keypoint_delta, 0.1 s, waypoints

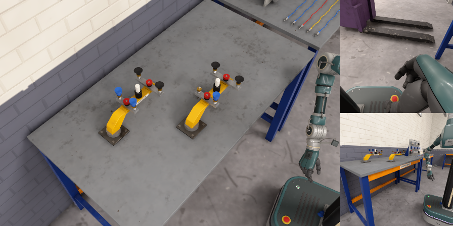R 676 1541 711, 38 83 -40, -73 -1 -69, 29, tips 15 16 124, 15 78 125, 6 43 75, -10 40 66, -22 39 60. Base. Camera 2155, -1 82 58, 100 2 0

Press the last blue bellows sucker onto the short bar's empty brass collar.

R540527494498499497505499503t500500500m500500500r500500500l500500500 B500500500
